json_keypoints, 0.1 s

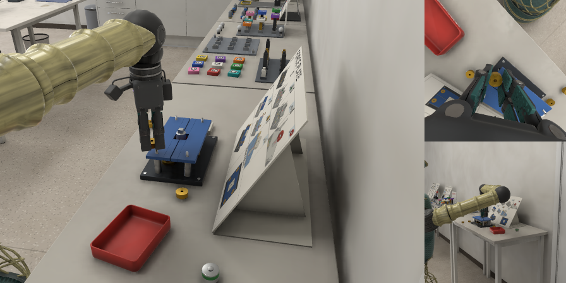R 694 -24 937, 1 1 -100, -23 97 1, 23. Base. Camera 823 -769 1358, 1 87 -50, 100 0 1
{"arm": {"points": [693.5, -24.9, 1057.1, 699.3, -44.8, 937.0, 689.5, -3.0, 937.2]}, "base": [0.0, 0.0, 0.000]}

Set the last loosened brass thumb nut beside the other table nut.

{"arm": {"points": [689.7, -45.6, 1056.7, 687.5, -62.9, 936.6, 693.7, -26.1, 936.9]}, "base": [-0.1, 0.0, 0.000]}
